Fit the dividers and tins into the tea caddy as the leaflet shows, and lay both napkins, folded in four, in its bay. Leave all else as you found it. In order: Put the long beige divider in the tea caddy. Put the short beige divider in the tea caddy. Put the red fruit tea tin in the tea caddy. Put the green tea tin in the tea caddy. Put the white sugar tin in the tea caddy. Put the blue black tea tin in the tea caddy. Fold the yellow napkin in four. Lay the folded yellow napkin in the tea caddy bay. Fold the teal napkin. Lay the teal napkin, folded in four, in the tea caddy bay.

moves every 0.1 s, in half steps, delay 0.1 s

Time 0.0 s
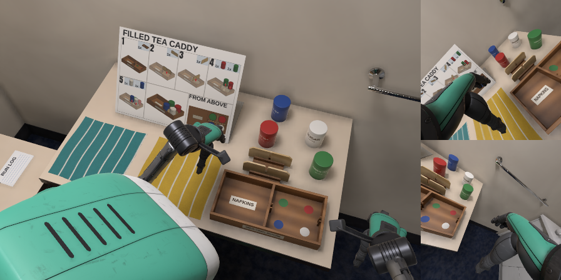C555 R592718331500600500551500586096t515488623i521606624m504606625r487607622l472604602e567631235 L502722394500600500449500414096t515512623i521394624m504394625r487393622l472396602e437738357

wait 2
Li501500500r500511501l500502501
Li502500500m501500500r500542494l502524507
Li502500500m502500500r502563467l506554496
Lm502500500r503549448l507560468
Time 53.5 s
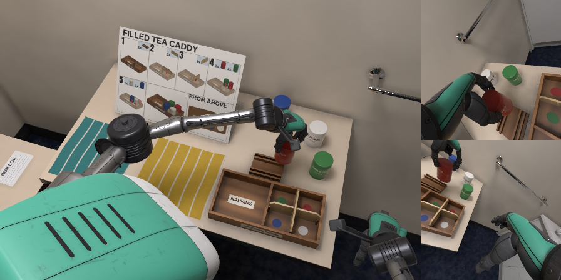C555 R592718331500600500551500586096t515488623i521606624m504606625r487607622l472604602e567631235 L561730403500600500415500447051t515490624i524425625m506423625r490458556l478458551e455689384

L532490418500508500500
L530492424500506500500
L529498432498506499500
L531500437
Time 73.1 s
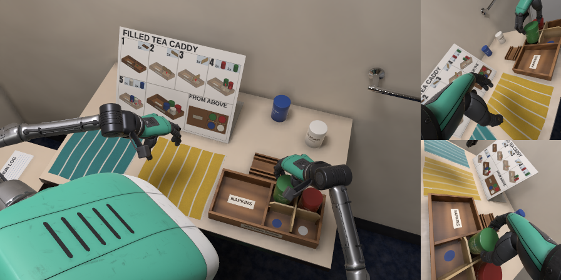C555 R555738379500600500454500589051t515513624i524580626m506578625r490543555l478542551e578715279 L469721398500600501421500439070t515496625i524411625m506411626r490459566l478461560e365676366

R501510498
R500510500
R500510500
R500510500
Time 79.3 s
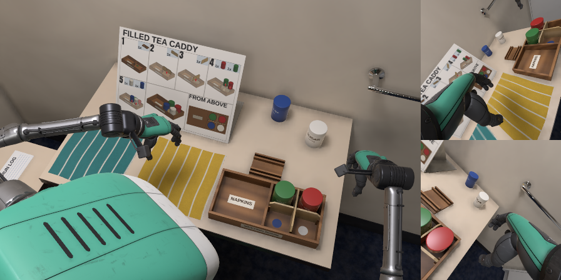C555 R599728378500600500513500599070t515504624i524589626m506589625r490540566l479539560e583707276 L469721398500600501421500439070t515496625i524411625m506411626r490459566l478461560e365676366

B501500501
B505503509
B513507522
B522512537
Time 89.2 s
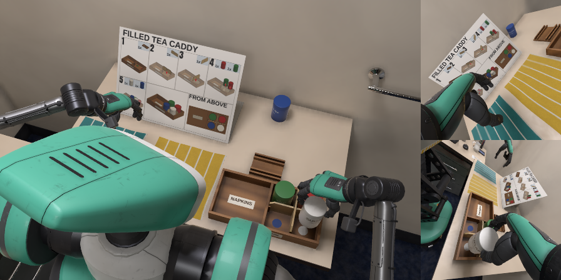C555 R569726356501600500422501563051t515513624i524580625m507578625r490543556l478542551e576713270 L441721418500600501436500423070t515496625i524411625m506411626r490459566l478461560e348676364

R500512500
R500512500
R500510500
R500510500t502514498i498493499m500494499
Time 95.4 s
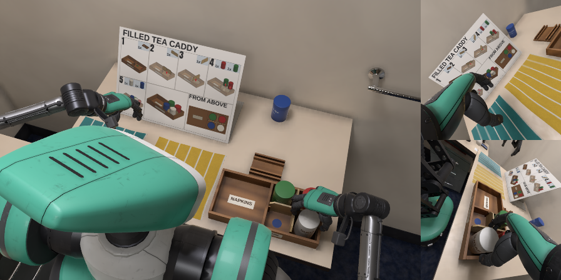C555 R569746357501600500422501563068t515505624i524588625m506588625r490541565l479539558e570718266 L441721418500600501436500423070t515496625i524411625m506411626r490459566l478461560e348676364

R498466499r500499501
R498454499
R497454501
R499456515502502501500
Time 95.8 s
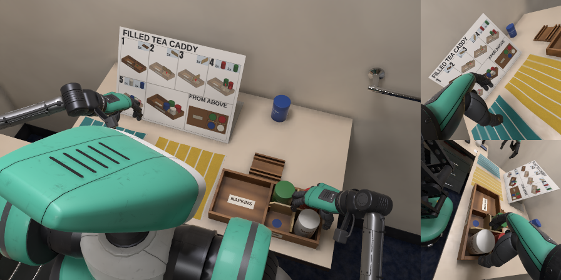C555 R569740357501600500422501563077t515501624i524593625m506593625r490540566l479539560e572716268 L441721418500600501436500423070t515496625i524411625m506411626r490459566l478461560e348676364

R499458533504504499500
R499466555505504498500
R496474575505504498500
R497484584506504496500
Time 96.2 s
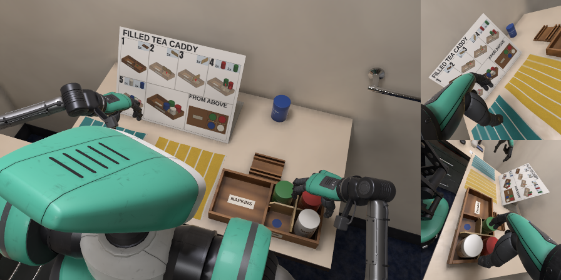C555 R569732365502600502424500565078t515501624i524593625m506593625r490540566l479539560e579710276 L441721418500600501437500423070t515496625i524411625m506411626r490459566l478461560e348676364

R497494584506506496500
R495500583506506496500
R493500585506506496500
R493500589508508496500
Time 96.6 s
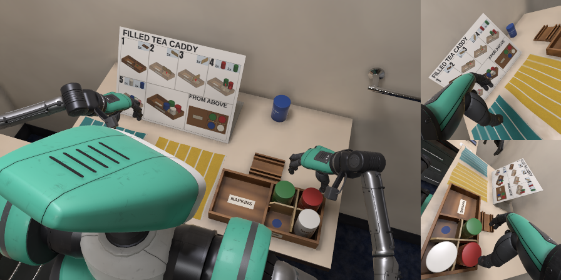C555 R568730381505600504426501567078t515501624i524593625m506593625r490540566l479539560e586702284 L441721418500600501437500423070t515496625i524411625m506411626r490459566l478461560e348676364

R493502595508508496500
R491502601508506496500
R489502602506506494500
R488502598506506494500
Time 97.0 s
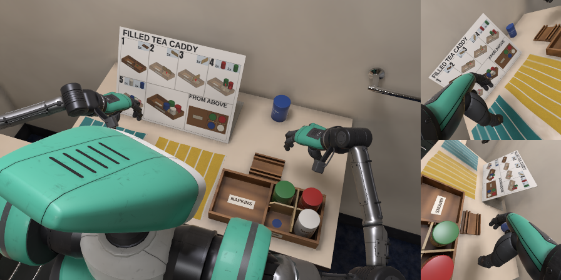C555 R567731401508599507430500571078t515501624i524593625m506593625r490540566l479539560e586706302 L441721418500600501436500423070t515496625i524411625m506411626r490459566l478461560e348676364

R486500593506506494500
R486502591508506495500
R489504590508506495500
R491504590506506494500
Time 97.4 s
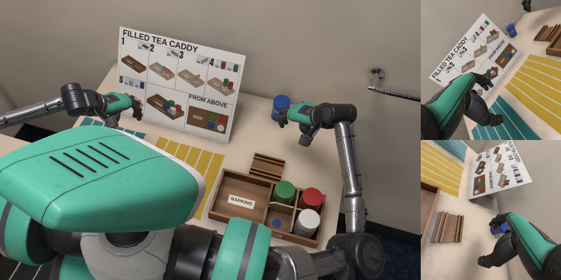C555 R565731423512599511433500575078t515501624i524593625m506593625r490540566l479539560e578710325 L441721418500600501436500423070t515496625i524411625m506411626r490459566l478461560e348676364

R491502588506506496500
R490502581506506496500
R490502575506504496500
R492508569504502495500
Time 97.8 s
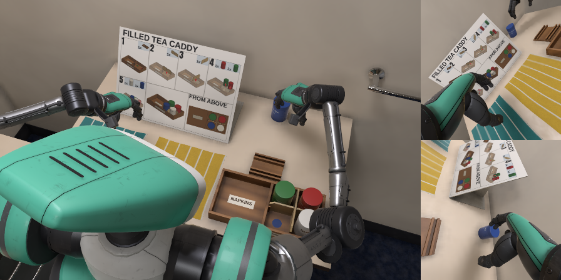C555 R564732439515598513436500577078t515501624i524593625m506593625r490540566l479539560e573708337 L441721418500600501436500423070t515496625i524411625m506411626r490459566l478461560e348676364

R495518566504502495500
R493526559504502495500
R494530553506502496500
R494530545
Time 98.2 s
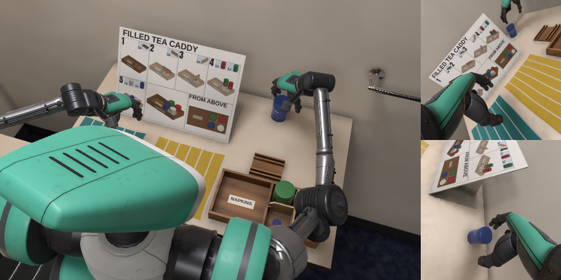C555 R563735454519597515438500579078t515501624i524593625m506593625r490540566l479539560e563704350 L441721418500600501436500423070t515496625i524411625m506411626r490459566l478461560e348676364

R495526538
R497514526503500499500
R498506510
R499502502501500498500
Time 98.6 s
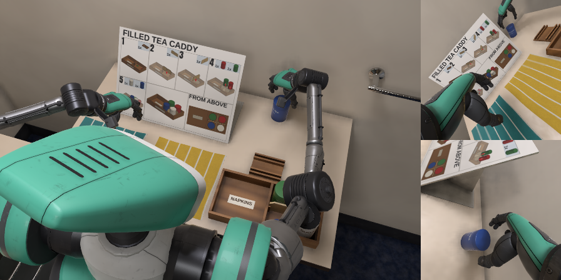C555 R562740461519597516438499579078t515501624i524593625m506593625r490540566l479539560e559702354 L441721418500600501436500423070t515496625i524411625m506411626r490459566l478461560e348676364

hold
hold
R499508502
R499520502
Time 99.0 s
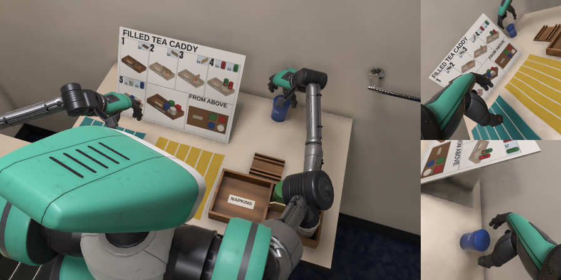C555 R562740461520597516438500579078t515501624i524593625m506593625r490540566l479539560e559702354 L441721418500600501436500423070t515496625i524411625m506411626r490459566l478461560e348676364

R497528503
R497530501
R499528502
R500524500
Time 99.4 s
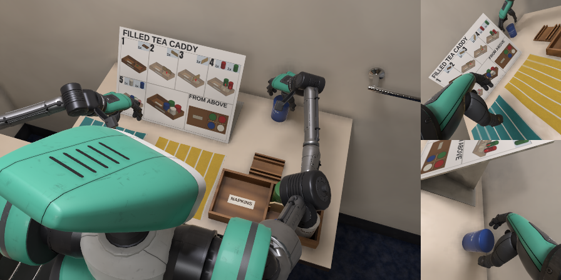C555 R562746462520597516438500579078t515501624i524593625m506593625r490540566l479539560e557704355 L441721418500600501436500423070t515496625i524411625m506411626r490459566l478461560e348676364

R501514498
hold
hold
hold
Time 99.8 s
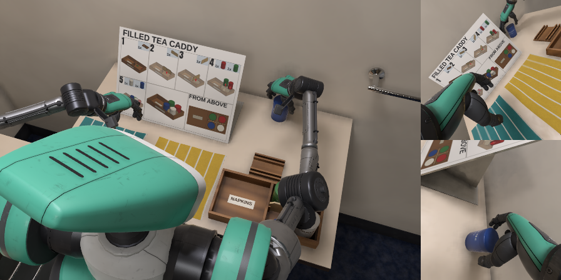C555 R562749462520597516438500579078t515501624i524593625m506593625r490540566l479539560e557704355 L441721418500600501436500423070t515496625i524411625m506411626r490459566l478461560e348676364

Rt500505500i500495500m500495500
hold
Rt500505500i500495500m500495500
Rt500505500i500495500m500495500
Rt500505500i500495500m500495500
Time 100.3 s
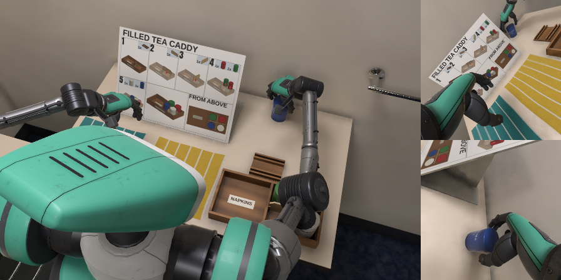C555 R562749462520597516438500579067t515506624i523587625m506587625r490540566l479539560e557704355 L441721418500600501436500423070t515496625i524411625m506411626r490459566l478461560e348676364

Rt500504500i500495500m500495500
Rt500504500i500495500m500495500
Rt500504500i500495500m500495500
Rt500504500i500495500m500495500
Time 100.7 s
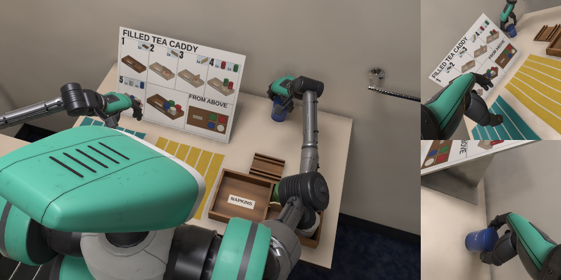C555 R562749462520597516438500579054t515511624i524580625m506580625r490540566l479539560e557704355 L441721418500600501436500423070t515496625i524411625m506411626r490459566l478461560e348676364

Rt500501500i500499500m500499500
Rt500506500i500498500m500498499r500500499l500500499
Rt500512499i500496500m500496499r500500497l500500497
Rt501514499i500494500m500494499l501500497
Rr500500497
Rt501514499i499492499m500492499r500500497l501501498
Rr500500497l500500498
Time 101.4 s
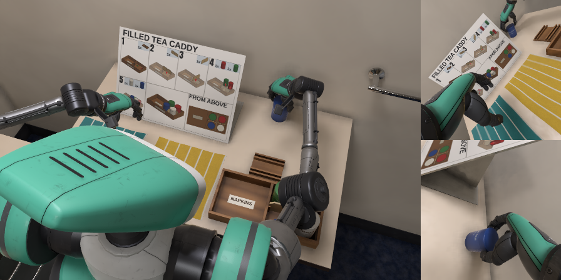C555 R562749462520597516438500579052t515513625i524579626m506579625r490540562l479540556e557704355 L441721418500600501436500423070t515496625i524411625m506411626r490459566l478461560e348676364

Rr500500497l500500498
Ri499493499r500500497l500500498
hold
R499490497t501515498r500501498l500501498
R499474497
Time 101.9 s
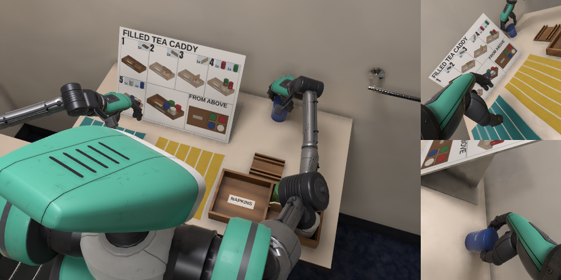C555 R562748462520597516438500579052t515512625i524579625m506579625r490540559l479540553e557704354 L441721418500600501436500423070t515496625i524411625m506411626r490459566l478461560e348676364

R500462494
R500456489t501514498r500501499l500501499
R499458478
R494458468
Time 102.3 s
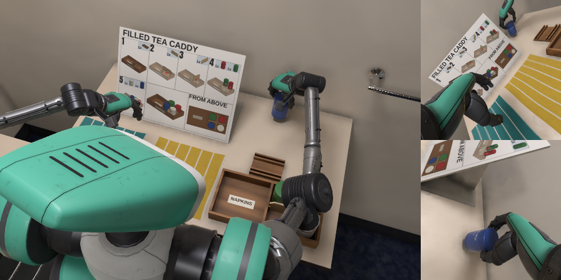C555 R562741460520597516438500579052t516512624i524579625m506579626r490541557l478541552e560704352 L441721418500600501436500423070t515496625i524411625m506411626r490459566l478461560e348676364

R487462455r499501499
R481464442
R476468430
R475468423e541516440
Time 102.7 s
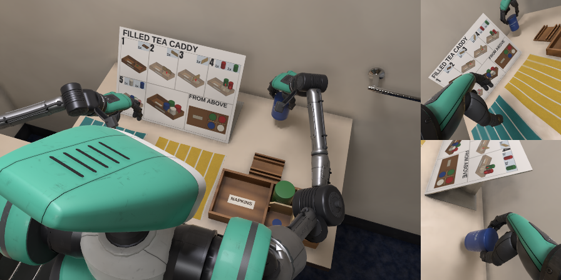C555 R559733450520596517438500579052t516512624i524579625m506579626r490542556l478542551e568709342 L441721418500600500436500423070t515496625i524411625m506411626r490459566l478461560e348676364

R476470419
R479476418
R481482417499502502500
R483486417
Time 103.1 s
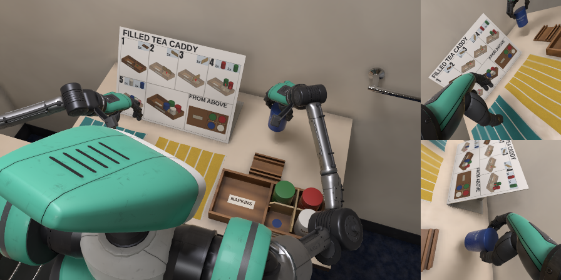C555 R554728435521596517438499579052t516512624i524579625m506579626r490542556l478542551e574711332 L441721418500600500436500423070t515496625i524411625m506411626r490459566l478461560e348676364

R486488416497502501500
R489488413497502501500
R491488412
R492490410497502501500
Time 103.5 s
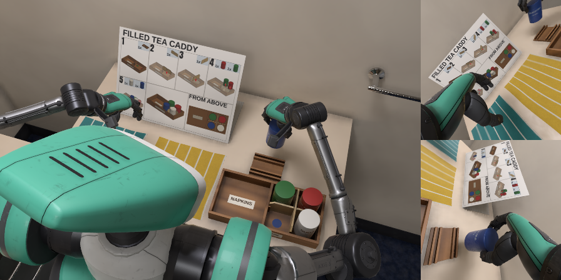C555 R551725417521596517440499580051t516512624i524579625m506579626r490542556l478542551e580711318 L441721418500600500436500423070t515496625i524411625m506411626r490459566l478461560e348676364

R493492413497504501500
R493492413
R493492419500502500500
R495494430
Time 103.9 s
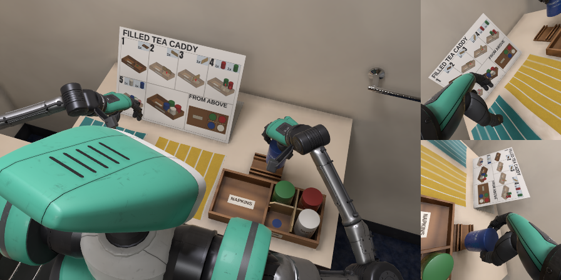C555 R550723398521597516441499581051t516512624i524579625m506579626r490542556l478542551e586705300 L441721418500600500436500423070t515496625i524411625m506411626r490459566l478461560e348676364

R496496439497502501500e510444431
R496498441e492490440
R497498437
R502502437
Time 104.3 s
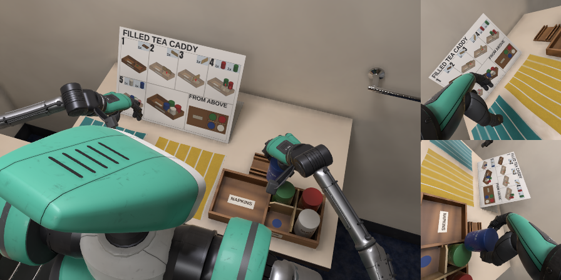C555 R548722383521597516442499582051t516512624i524579625m506579626r490542556l478542551e586699281 L441721418500600500437500423070t515496625i524411625m506411626r490459566l478461560e348676364

R506502455
hold
R503500499
hold
